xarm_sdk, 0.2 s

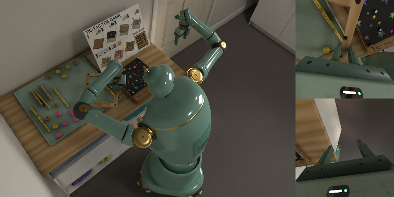R 405 -509 114, 0 0 -100, -17 -99 0, 75. L 485 49 81, 0 0 -100, -80 -59 0, 21. Base. Camera -136 663 1386, 29 -44 -85, -79 -61 5
right.set_servo_cartesian([405.1, -509.3, 113.5, 180.0, -0.1, -9.7])
right.set_gripper_position(582)
left.set_servo_cartesian([485.1, 49.1, 81.0, 180.0, 0.1, -53.6])
left.set_gripper_position(166)
base.move(0.0, 0.0, 0.0)

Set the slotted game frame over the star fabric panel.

right.set_servo_cartesian([404.8, -509.3, 113.7, 180.0, -0.1, -9.7])
left.set_servo_cartesian([472.1, 35.6, 82.4, 180.0, 0.2, -60.6])
left.set_gripper_position(2)
